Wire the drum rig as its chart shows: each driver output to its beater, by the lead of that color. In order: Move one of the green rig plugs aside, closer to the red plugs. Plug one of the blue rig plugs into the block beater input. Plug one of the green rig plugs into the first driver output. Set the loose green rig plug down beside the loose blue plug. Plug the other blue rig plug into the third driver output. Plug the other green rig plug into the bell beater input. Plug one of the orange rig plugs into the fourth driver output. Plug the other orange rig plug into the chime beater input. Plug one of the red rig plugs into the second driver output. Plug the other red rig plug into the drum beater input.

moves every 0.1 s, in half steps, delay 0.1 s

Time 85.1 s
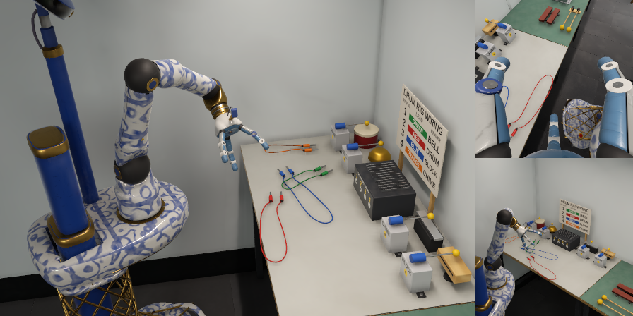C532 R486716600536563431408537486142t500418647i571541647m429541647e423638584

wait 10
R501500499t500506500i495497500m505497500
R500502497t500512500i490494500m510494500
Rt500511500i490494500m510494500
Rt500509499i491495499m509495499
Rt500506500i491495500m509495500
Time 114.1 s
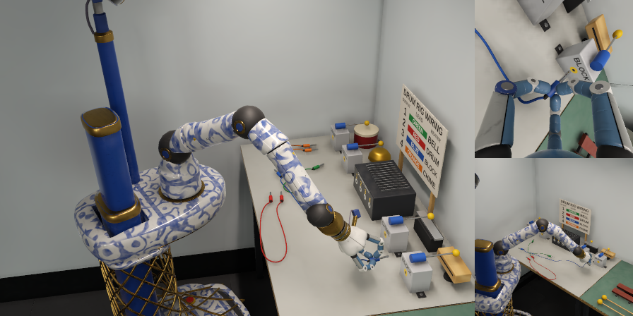C532 R582776541567574503540467415012t500485633i511506632m488509633e493678582

R513502499t500502499i499499500m503498498
R506500500t500503498i498499499m504497497
hold
Rm503497498
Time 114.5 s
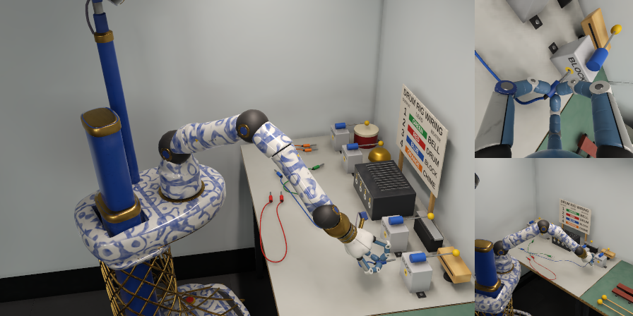C532 R586777540568574501538466414011t500485633i510506631m489510632e495681583

Rt500502499
hold
Ri501500500m502497498
R503504497499500501500i501500501m501497499
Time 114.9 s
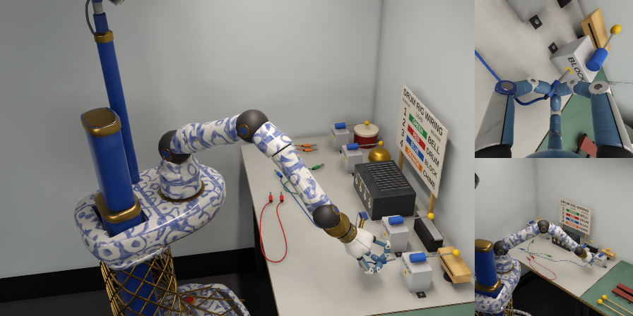C532 R586777540568574501538466414011t500485633i509505631m489510632e495681583

R521526478498500510500m500497499
R537546464499500517500i501501501
R534540475498500513500t500501499
R520516493m501498499
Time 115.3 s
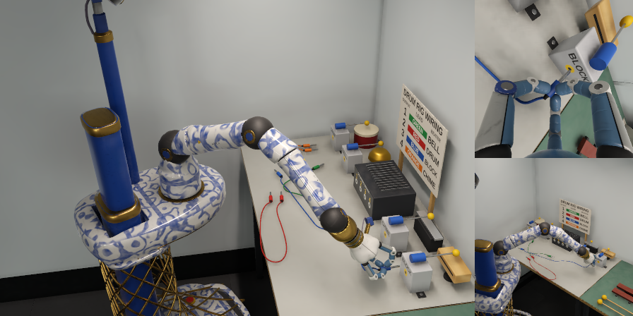C532 R589782536563578501540468414011t500485633i510506632m488509633e500690584

R511502498
R510506499t500502499m502498499
R510504499i499499499m503498498
R510498502t500503499m504498498
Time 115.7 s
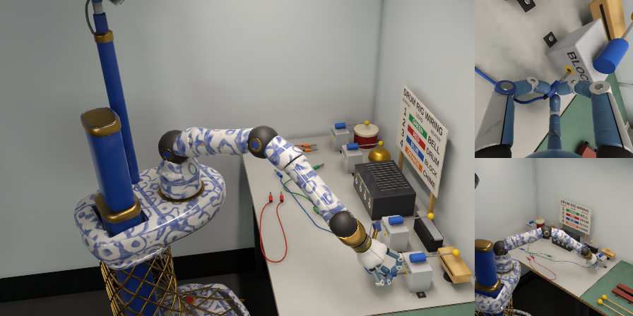C532 R593785535561579500541468414012t500485633i510506632m488509633e503696584

R507498502
Rt500502499m502497498
hold
Ri501500501m500497499
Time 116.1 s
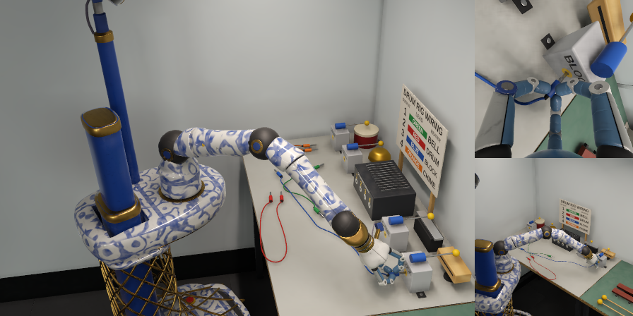C532 R594785535561579500541468414011t500486633i510505631m489510632e503697584

R500498500t500501499i501501501
R504498499
R508500500m500498499
Rt500501500i500499500m500499500
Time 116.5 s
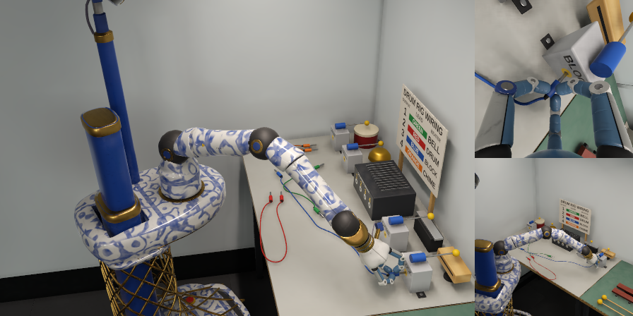C532 R595784535561579500541468414012t500485633i510506632m489509633e503697584

Rt500499500i500499500m500501500
Ri501500500m499501500
Rt500498500i502501500m498502500
Rt500497500i503502500m497502500
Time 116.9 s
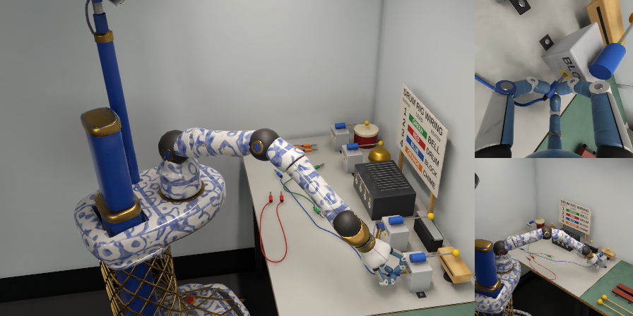C532 R595784535561579500541468414012t500485633i511505632m488510633e504698585

Ri504502500m498501500
R500498500i503502500m498499500
R500500500501500499500t500499500i503502501m498499500
R500502500502498487500t500498499i503502501m497499500
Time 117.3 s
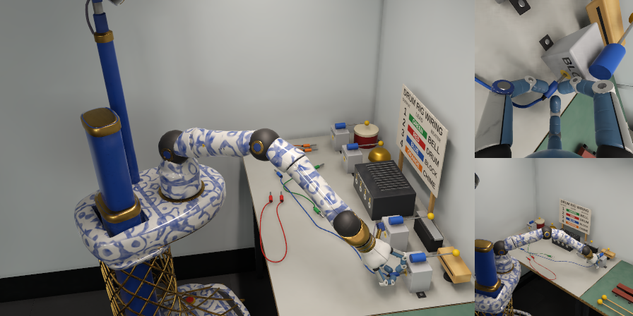C532 R595785535561579500541468414018t500482633i514507632m486511633e504698585

R499504501503496473500i503502501
R496504501502494466500t500497499i504502500m497501500
R497506503503494465500t500498500e452502432
R497506503505492463500m498501500
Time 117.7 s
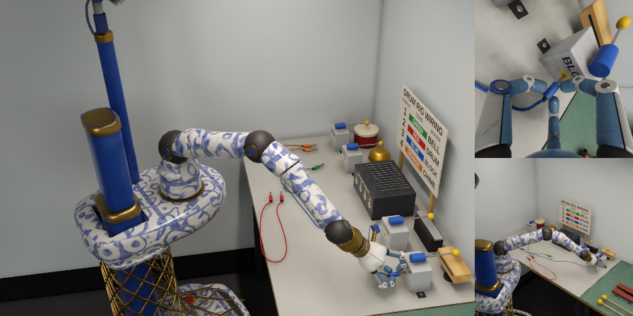C532 R595785535573568502537463415024t500480632i517510633m483510633e499696578

R496504501505492463500
R499504501503494465500
R499504501503494465500
R499502499503496473500
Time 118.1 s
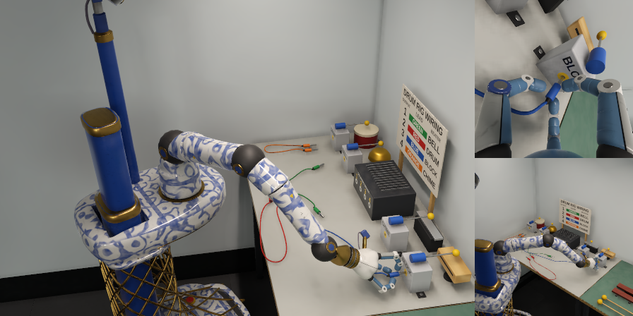C532 R595785535587548507531456415028t500478632i519511632m481511633e490701566

R497502497501498483500
hold
hold
hold
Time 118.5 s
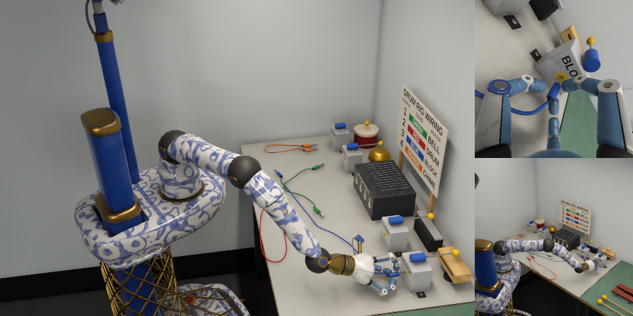C532 R595785535593536509526453416028t500478633i519511632m481511633e488706562

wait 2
R496500498
R493502495t500501500i498500500m501499500
R487502495t500503499i497499499m503498499
R485502498t500501500i498500500m501499500
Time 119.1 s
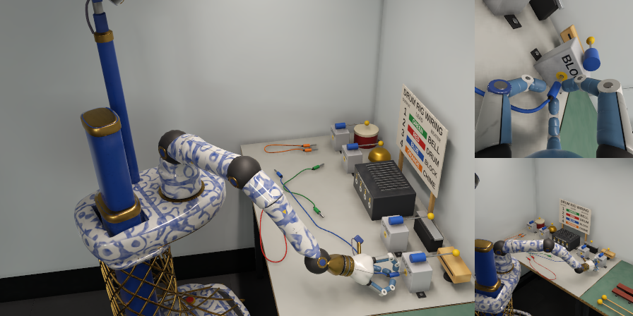C532 R594785535593536509526453416028t500478633i519511632m481511633e488706562

R489500499t500502499i498499499m503499499
R494500500t500499501i500500501m500500501
hold
Rt500502501i499499501m502499501
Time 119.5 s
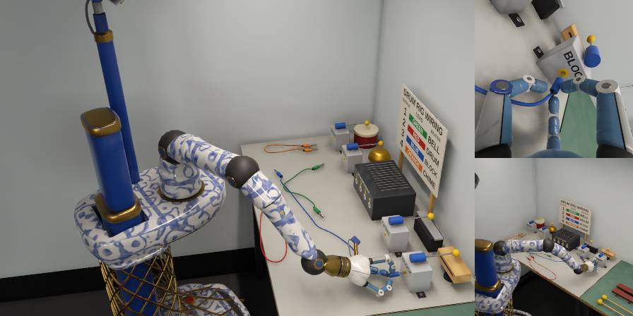C532 R592786534593536509526453416023t500480632i517510632m483510632e486706561

Rt500505500i496497500m505497500
hold
Rt500505500i495497500m505497500
Rt500504500i496498500m504498500
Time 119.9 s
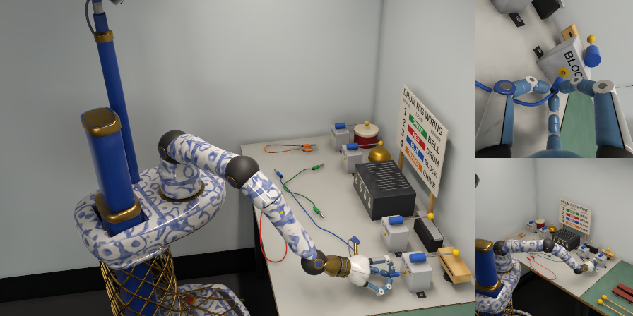C532 R592786534593536509526453416015t500484633i514508633m487507633e486706561

Rt500504500i496498500
Rt500501499i497498498m504498498
Rt500503498i494497496m506497496
Rm506497496
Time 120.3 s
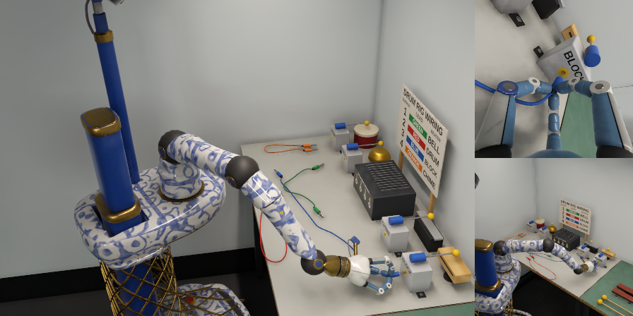C532 R592786534593536509526453416010t500487633i512507633m489506633e486705561

R503498500
R503494500t500504498i494497497m507497496
R503494500t500505497i493496496m507496495
R506494500m508496495
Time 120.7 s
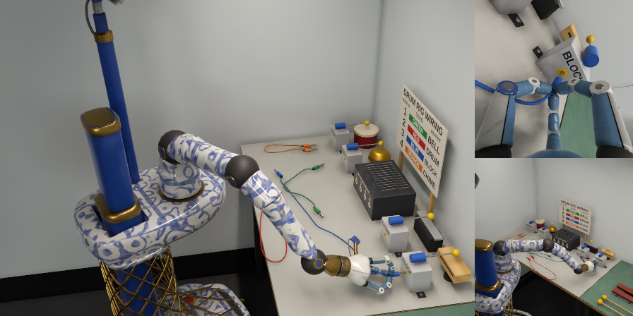C532 R592785534593536509526453416009t500487633i511506632m490506633e486705561

R511498501t500506496i492495495m509495494
R514498501i491495494m510495493
Rt500507496
R507500502t500507495i490494493m511494492
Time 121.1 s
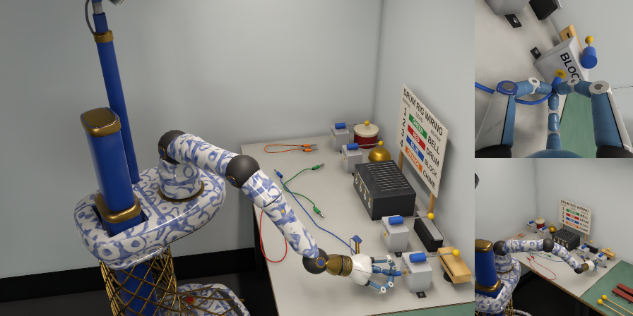C532 R593785534593536509526453416009t500487633i511506632m489505633e487705561

hold
hold
R511500503
R520500504
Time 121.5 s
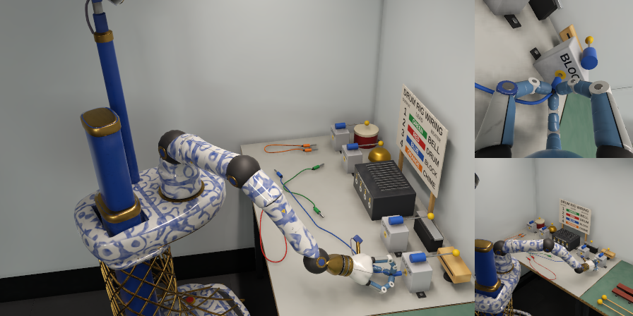C532 R594785534593536509526453416009t500487633i511506632m489505633e487706561

R527500506
R531500507t500509495i489494492m513494491
R531500507t500511494i487493490m515493489
R525502504t500512493i485492489m517492488
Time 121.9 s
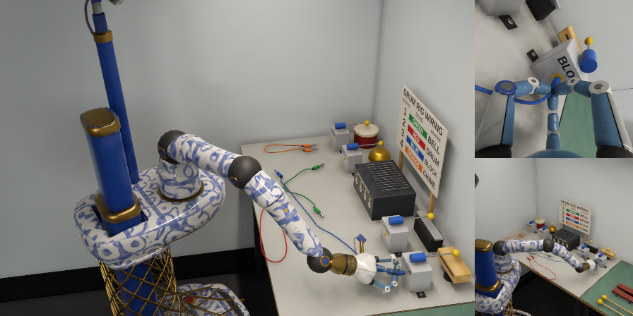C532 R596784534593536509526453416009t500486632i510506632m489504632e489707563

hold
hold
R510500502
R503500500
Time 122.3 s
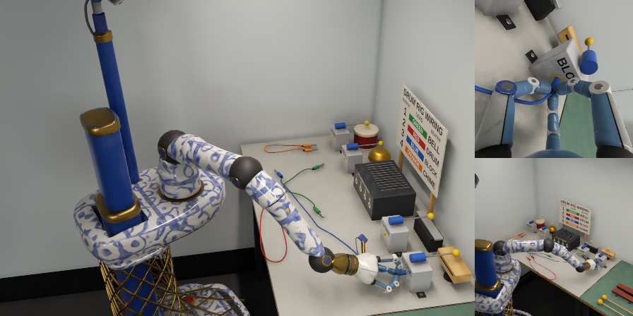C532 R597784534593536509526453416009t500487632i510506632m489505632e489708563

R500500500
R499502501i486492489m516492488
R499502501t500508495i490494492m512495491
Rt500502498i497498497m504499496
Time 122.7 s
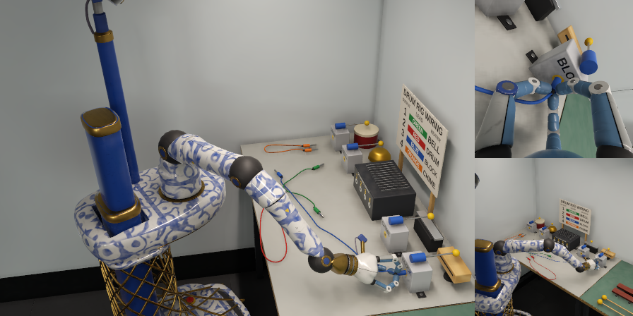C532 R597784535593536509526453416008t500487633i510506632m489505633e489707563

Rt500497500i503502500m498503499
Rt500496500i504502500m497503499
Ri504502501m496503501
hold
Ri501500500m499501500
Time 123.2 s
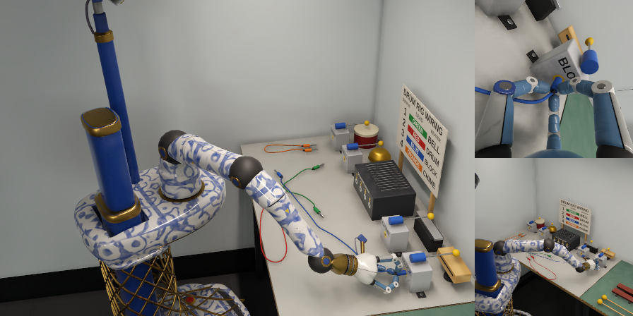C532 R597785535593536509526453416015t500484633i513508632m487508632e489707563

R499498499t500498500i502501500m498501500
R496494498501500501500t500495500i505503500m495503500
R490488498500500506500t500495500
R483474499499500514500
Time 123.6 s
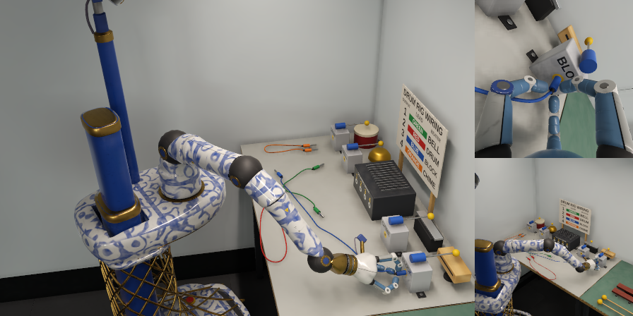C532 R596784534593537509526454415023t500480633i517510633m483510633e489707563

R479462500498502521500
R471464510498510521500
R465470527498518515500
R456476559501526513500
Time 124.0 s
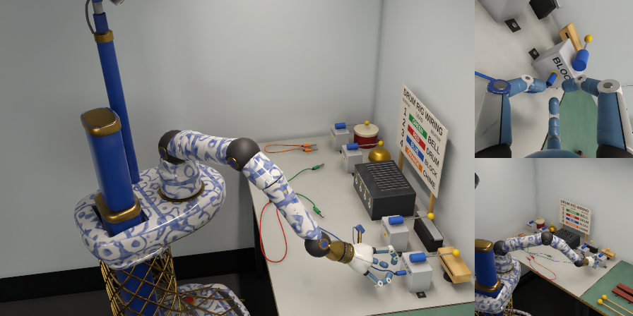C532 R591778535588548504528456415028t500478633i519511633m481511633e488694566

R449482584502532514500
R447490599501534516500
R448494601501536513500
R451494601499536511500
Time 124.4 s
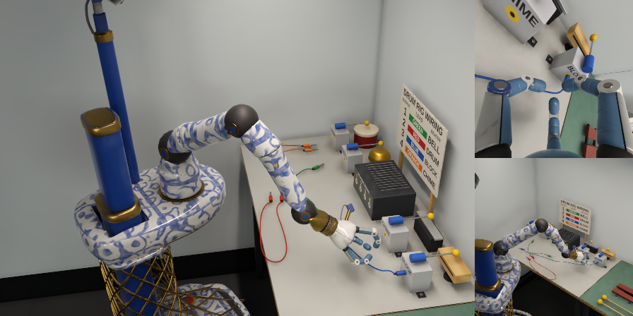C532 R581775552582556485512459410028t500478633i519511633m481511633e488674579

R452494602501534510500
R457498604501534510500
R457500604501534510500
R458500606500534508500
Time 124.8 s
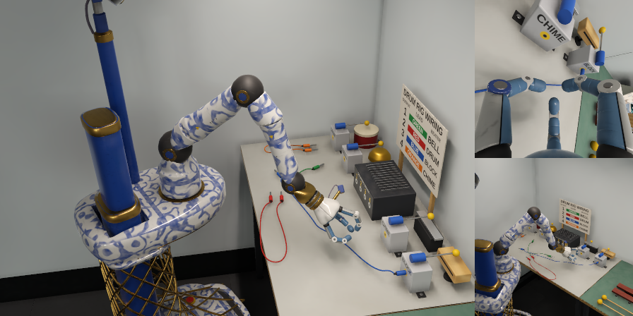C532 R572774571574560470495461408028t500478633i519511633m481511633e493663605

R458500606501534507500
R461504606503534506500
R462506604503534506500
R464506606501534507500
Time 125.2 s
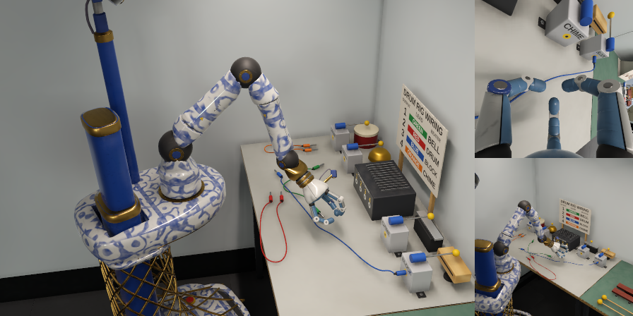C532 R562775596561565455473463411028t500478633i519511633m481511633e493660631

R464508606504534507500
R465512607505534506500e480510570
R465514607505534506500
R465518604507536507500
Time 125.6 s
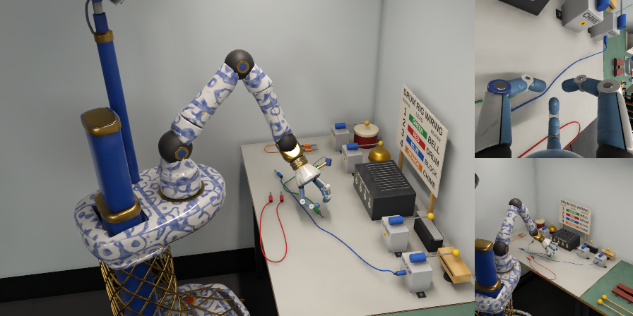C532 R554777617546569445454465418028t500478633i519511633m481511633e488661652

R467522600510536508500
R475526579510532508500
R485524554510528508500
R491520529507520505500
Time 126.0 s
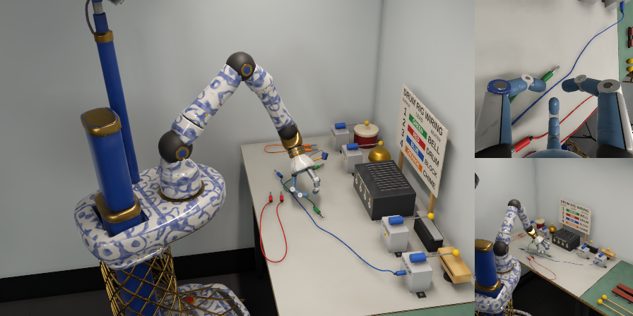C532 R547782636529575440437468429028t500478633i519511633m481511633e489665657

R495514513506512503500
hold
hold
hold
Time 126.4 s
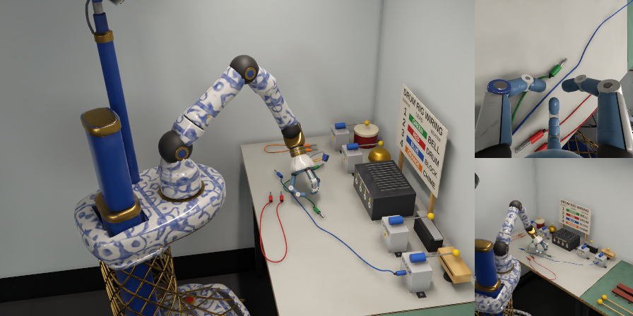C532 R546784638523577441433469433028t500478633i519511633m481511633e491668657

R508510485500498500500
R514520468500496500500
R519526461500494500500
R516524464500494500500
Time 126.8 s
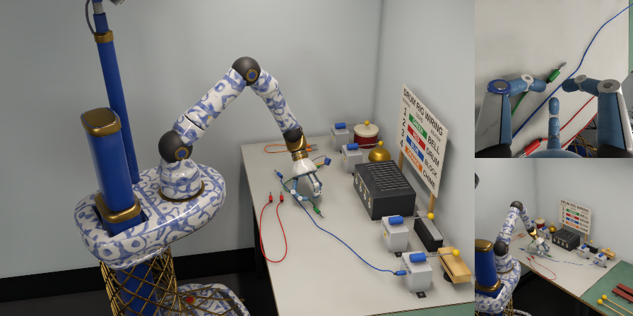C532 R548786635523577441434468432028t500478633i519511633m481511633e493669656

R513526472
R506530483
R503526494
R501518499
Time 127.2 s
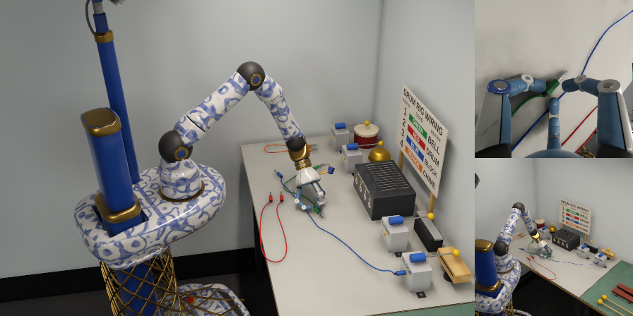C532 R550792629524577442435468431028t500478633i519511633m481511633e496673655

R500510500
hold
Rm499498500
hold
Rt500498501
Rm499497500
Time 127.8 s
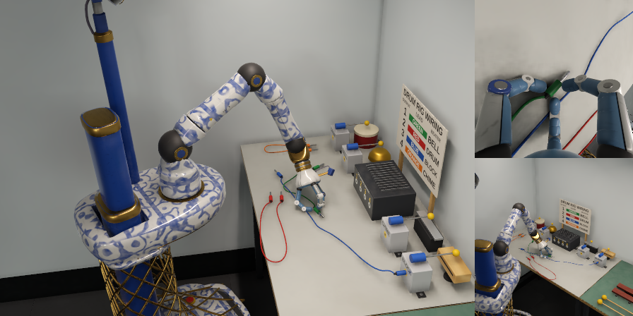C532 R551794629525578442435469431028t500479632i519511633m482512632e497675655

R500508497t500502501i497499500m501497500
R502508493t500504501i496497500m503496501
R503508489i496497500
Rt500504500i496497500m503497500
Rt500504500i496498500m504497500
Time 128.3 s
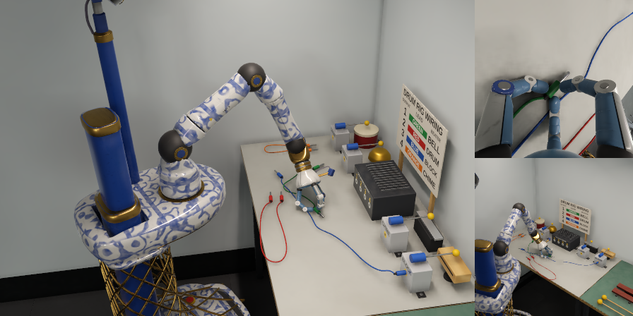C532 R551794629525578442435469430020t500483632i516509633m484510633e497675655

Rt500500499i498499499m501498499
Rt500502499i496498497m504496498
Rt500504498i493496495m506495496
R502504496500500500500
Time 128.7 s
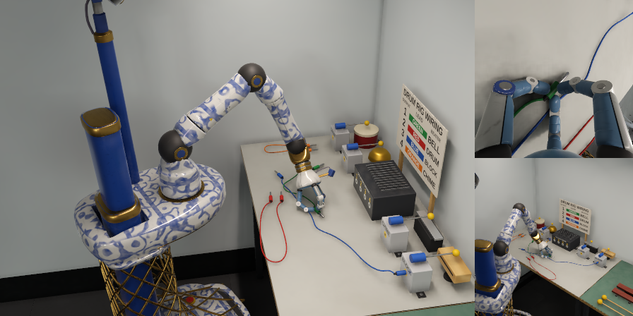C532 R551795628525578442435469430014t500485631i512507631m488509631e497675655

hold
Rt500505498i497499499m505494497
R500496497i498499500
R499486499i498499500
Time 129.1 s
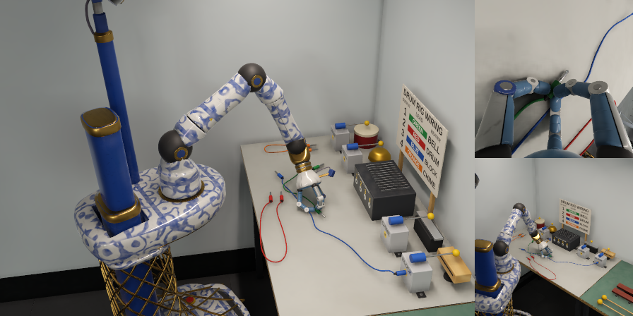C532 R551795628525578443436469430009t500485632i507504628m489509632e497675655

R497474503i499500501
R497466508t500503499i501501502m502496498
R497462508t500502499i502501502
R498464507m501496499
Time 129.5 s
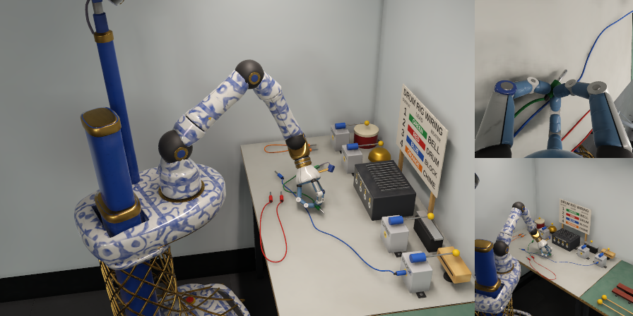C532 R550789629525578442435469430008t500486633i507504629m489509632e495671654

R500478503
Ri502501502m501497499
Rt500501499
Ri502501501
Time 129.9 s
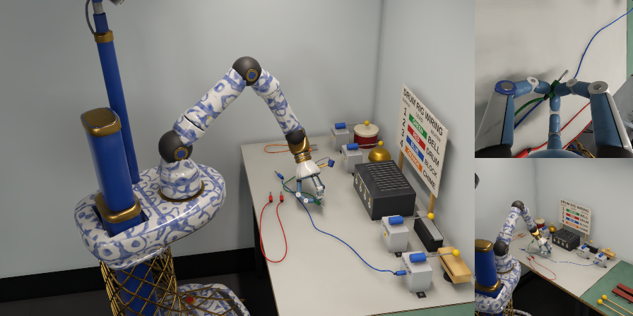C532 R550785630525578442436469430010t500485633i509505631m488509633e493668652

R499498501500498500500m500498499
R502488509497490500500
R506480516497480500500t500501500
R515478532496470498500m502498498
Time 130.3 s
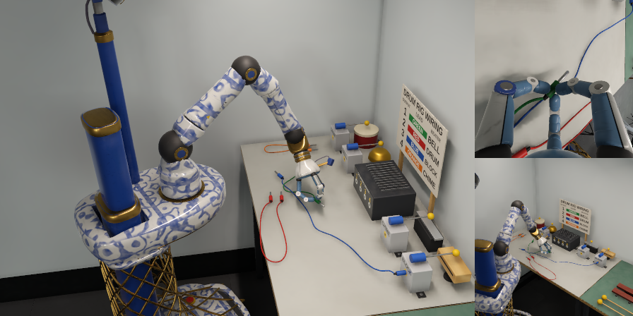C532 R551784631528577443439468428012t500485633i510506632m488509633e492667653

R522484545497466497500t500502499i499500500m503498498
R523490546499464499500
R519496539499464499500
R517500533499464499500m502498499
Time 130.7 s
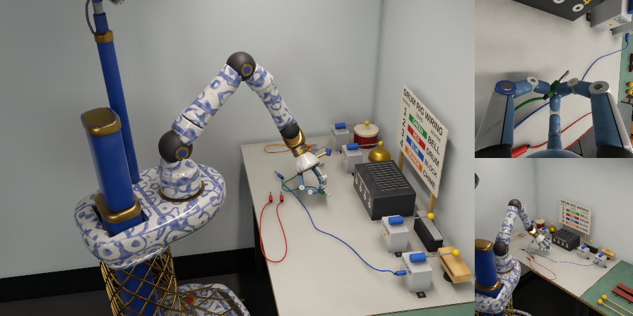C532 R555780639542576450458467415011t500485633i510506632m488509633e489665655

R517500531499464499500
R514502525499464499500t500501499i501500500m501498499
R513502523501462499500e487496515
R512502522501462499500e490496509
